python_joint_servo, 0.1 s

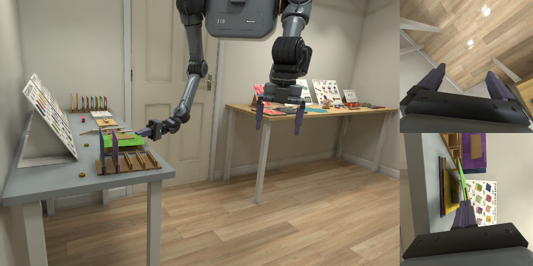R joints -30 -3 6 72 22 42 99, 297 -368 54, 92 -39 -6, 10 9 99, 1. L joints 26 -4 8 80 -27 -107 20, 565 234 227, 0 0 -100, 0 100 0, 94. Torso joints 699. Base. Camera 1318 238 397, -92 -28 -27, -31 95 6
right.servo_j([-0.524, -0.056, 0.105, 1.255, 0.387, 0.741, 1.735])
right.gripper.move(0.001)
left.servo_j([0.451, -0.073, 0.146, 1.394, -0.464, -1.863, 0.346])
left.gripper.move(0.094)
torso.move(0.699)
base.move(0.000, 0.000, 0.000)

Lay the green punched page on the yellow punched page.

right.servo_j([-0.526, -0.059, 0.104, 1.256, 0.388, 0.744, 1.734])
right.gripper.move(0.000)
